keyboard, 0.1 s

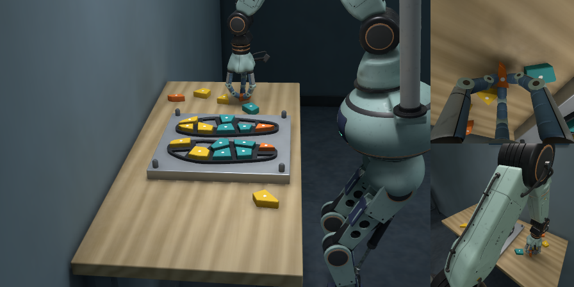R 62 748 1748, 0 100 0, -21 0 -98, 14, tips 0 -15 145, 13 9 146, -13 7 145. Base. Camera 784, -2 47 88, 100 4 0

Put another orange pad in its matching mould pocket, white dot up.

> d3 r12 s22 e1 z7
